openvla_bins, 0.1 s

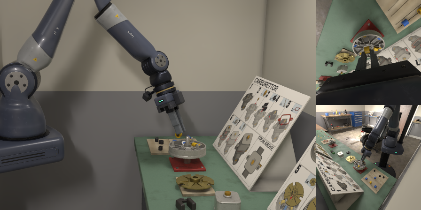R 70 77 1315, 36 93 2, 40 -17 90, 14. Camera 1276, 2 -98 -20

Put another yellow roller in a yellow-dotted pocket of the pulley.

128 130 129 128 128 128 19
